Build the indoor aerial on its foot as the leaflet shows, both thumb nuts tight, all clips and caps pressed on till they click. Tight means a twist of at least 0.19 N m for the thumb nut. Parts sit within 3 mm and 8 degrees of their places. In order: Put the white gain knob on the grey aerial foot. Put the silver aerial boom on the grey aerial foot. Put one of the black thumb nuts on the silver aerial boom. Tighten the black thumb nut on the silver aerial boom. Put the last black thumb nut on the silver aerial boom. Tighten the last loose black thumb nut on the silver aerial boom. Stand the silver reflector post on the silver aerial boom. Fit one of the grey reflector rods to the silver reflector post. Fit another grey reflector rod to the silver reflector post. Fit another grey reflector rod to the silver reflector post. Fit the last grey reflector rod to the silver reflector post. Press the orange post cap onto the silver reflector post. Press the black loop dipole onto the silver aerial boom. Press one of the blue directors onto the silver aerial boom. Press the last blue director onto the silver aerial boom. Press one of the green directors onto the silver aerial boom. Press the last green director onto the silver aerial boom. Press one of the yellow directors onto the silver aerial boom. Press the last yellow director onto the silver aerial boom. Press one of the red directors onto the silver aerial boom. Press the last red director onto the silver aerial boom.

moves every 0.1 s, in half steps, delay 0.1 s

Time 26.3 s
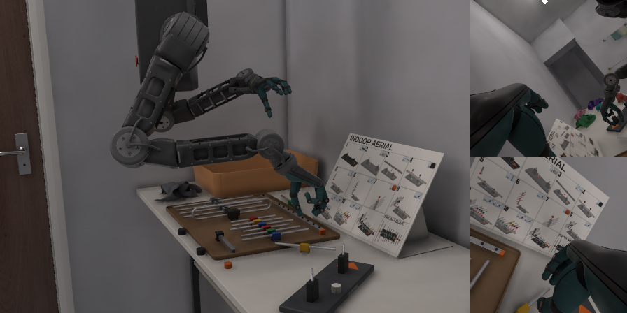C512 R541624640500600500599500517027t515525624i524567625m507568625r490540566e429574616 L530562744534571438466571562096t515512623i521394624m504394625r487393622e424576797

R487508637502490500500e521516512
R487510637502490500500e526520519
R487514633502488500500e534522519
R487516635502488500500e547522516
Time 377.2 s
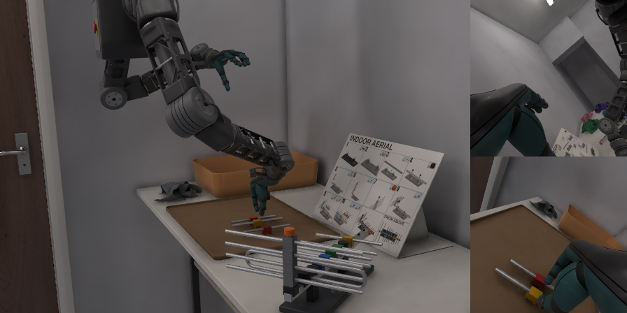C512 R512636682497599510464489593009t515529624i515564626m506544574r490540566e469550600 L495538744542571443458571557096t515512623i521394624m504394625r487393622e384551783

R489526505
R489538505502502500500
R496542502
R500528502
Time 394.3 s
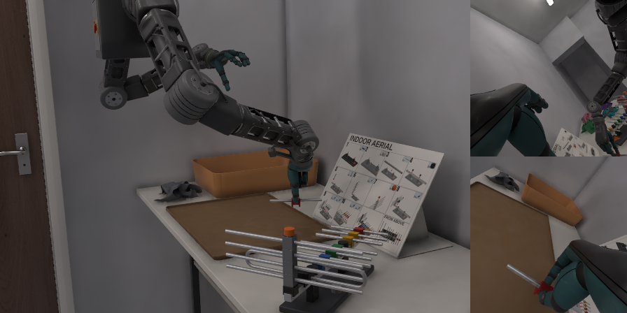C512 R543620651501600502511498599003t516535624i516560625m507544563r490542556e472538583 L495538744542571443458571557096t515512623i521394624m504394625r487393622e384551783

R596486393500534500500
R594492392500536500500
R596500393500536498500
R592512396500536498500
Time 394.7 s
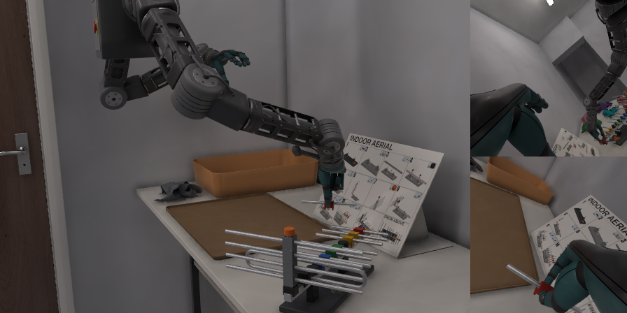C512 R563617628501600503536496593003t516535624i516560625m507544563r490542556e477536584 L495537744542571443458571557096t515512623i521394624m504394625r487393622e384551783

R574526417500530500500
R549536444500522500500
R525528472
hold
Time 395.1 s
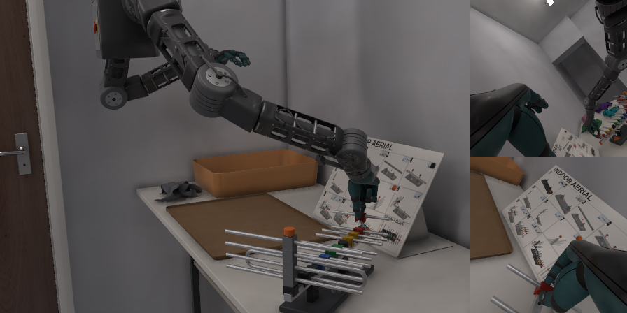C512 R577623613501600505554495584003t516535624i516560625m507544563r490542556e486537592 L495537744542571443458571557096t515512623i521394624m504394625r487393622e384551783

hold
hold
R498510500496504498500
R498520500496506496500
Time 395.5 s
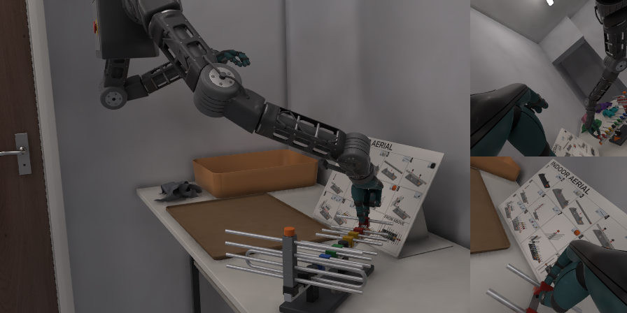C512 R577623612503600503554496584003t516535624i516560625m507544563r490542556e485537592 L495537744542571443458571557096t515512623i521394624m504394625r487393622e384551783

R498520502
R500514502498502498500
R502510500
R498512500500500500500
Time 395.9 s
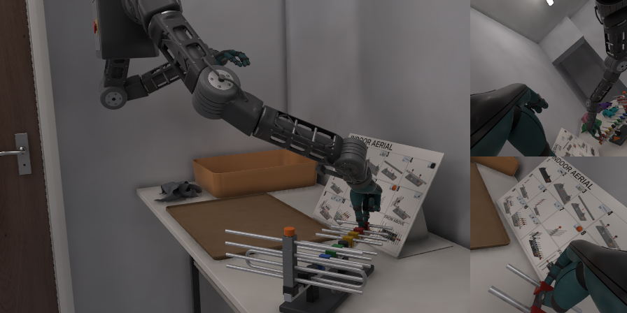C512 R577626613504600502556496583003t516535624i516560625m507544563r490542556e485539593 L495537744542571443458571557096t515512623i521394624m504394625r487393622e384551783

R500512500
R500512500
hold
R498510500
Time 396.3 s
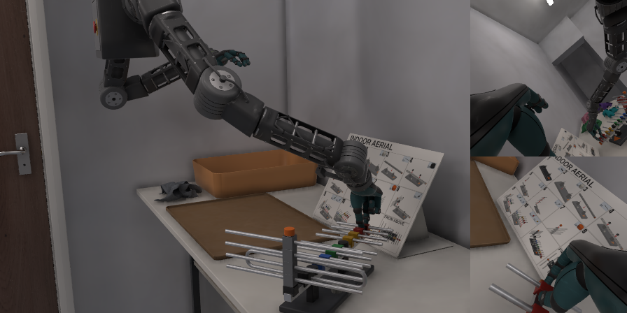C512 R577628612504600502556496583003t516534624i516560624m507544563r490542556e486539594 L495538744542571443458571557096t515512623i521394624m504394625r487393622e384551783

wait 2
R498504500t501509497i501492498
R498496500t500501500i500500501
R498476500t500499500i500501500e490490475
R498452500e482482458
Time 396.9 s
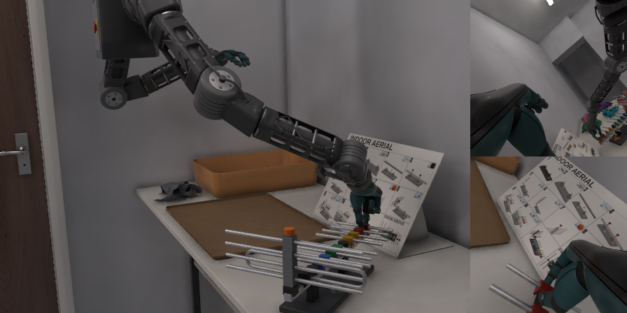C512 R577626613504600502556496583005t516533624i516561625m507544563r490542556e484538592 L495538745542571443458571557096t515512623i521394624m504394625r487393622e384551783

R500418498e475470441
R500398500t500497500m500498503r500499504
R500396502i499502501m500499507r500499505
R500412502t499497501i499503501m500501505r500499505
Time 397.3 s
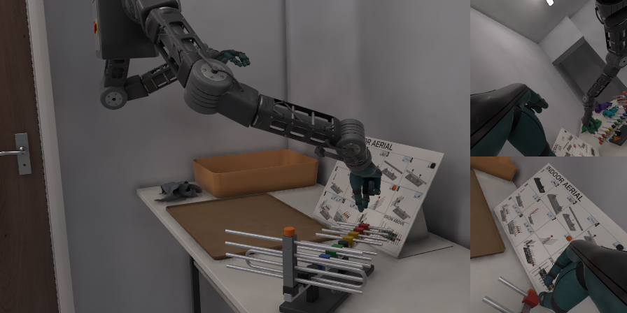C512 R577609612504600501556496583005t516532624i516561624m507543565r490542558e479531579 L495537744542571443458571557096t515512623i521394624m504394625r487393622e384551783

R500448502m500500503r500499505
Rm500500502r500499505
hold
R500500500m500500502
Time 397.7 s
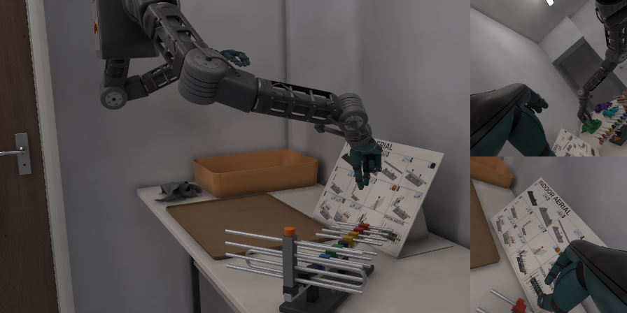C512 R577600612504600502556496583009t515530625i516564625m507543570r490540565e479528577 L495537744542571443458571557096t515512623i521394624m504394625r487393622e384551783

Rm500500502
R500500500m500500502
Rt500489500i499511500m499500502
Rt500477500i499523500m499500502
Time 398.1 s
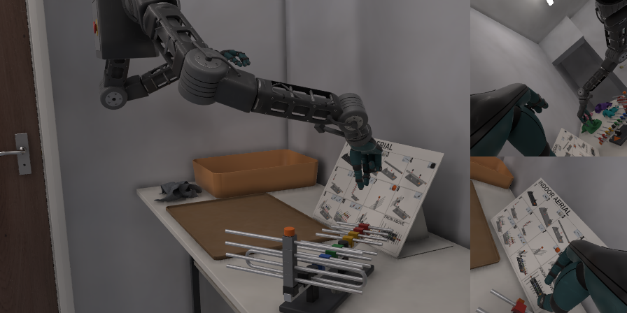C512 R577600612504600502556496583010t515529625i516564625m507543572r490540566e479528576 L495537744542571443458571557096t515512623i521394624m504394625r487393622e384551783

Rt500468500i499532500
Rt500472499i500527499m500501501
Rt500481498i501517498
Rt500490498i501508498
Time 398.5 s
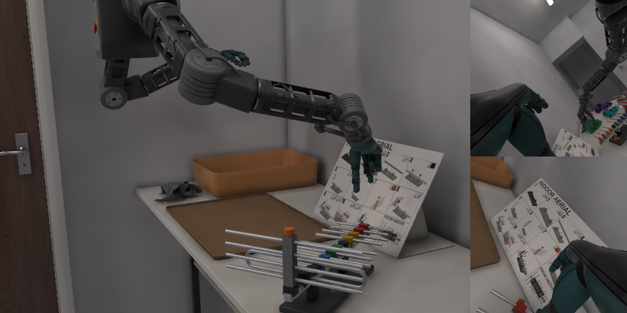C512 R577600612504600502556496583063t515494625i515600625m506543574r490540566e479528577 L495537744542571443458571557096t515512623i521394624m504394625r487393622e384551783

hold
hold
hold
hold
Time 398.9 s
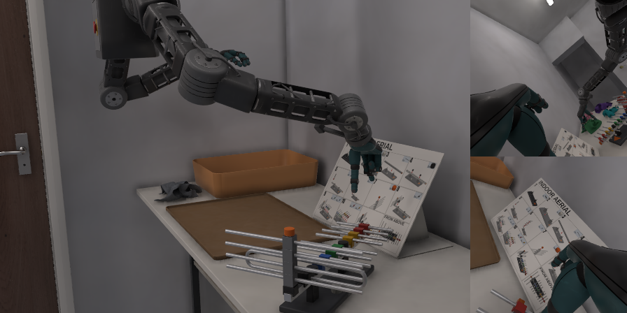C512 R577600612504600502556496583072t515488623i515605624m506544574r490540566e479528577 L495537744542571443458571557096t515512623i521394624m504394625r487393622e384551783

hold
hold
hold
hold
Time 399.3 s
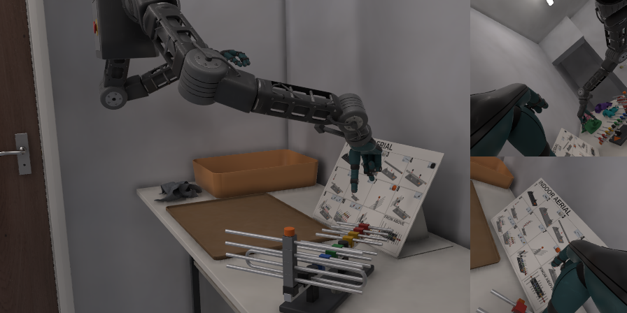C512 R577600612504600502556496583072t515487623i515605624m506544574r490540566e479528577 L495538744542571443458571557096t515512623i521394624m504394625r487393622e384551783

hold
hold
hold
hold
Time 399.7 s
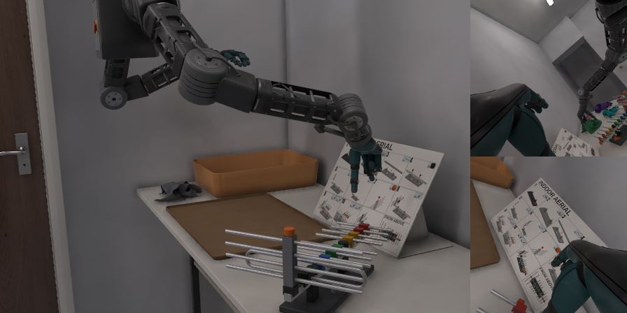C512 R577600612504600502556496583072t515487623i515605624m506544574r490540566e479528577 L495538744542571443458571557096t515512623i521394624m504394625r487393622e384551783

done
